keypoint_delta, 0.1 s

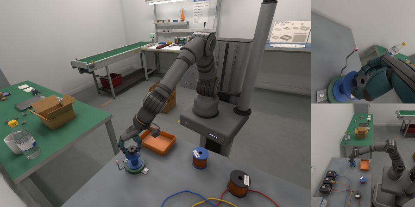R -125 445 413, 1 100 0, -100 1 -10, 29, tips 15 19 104, 20 60 105, 5 61 104. Base. Camera 539, -4 51 86, 100 8 0

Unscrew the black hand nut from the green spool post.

R500500501477501515521500484t499519494i499491498m500491498 B500500500
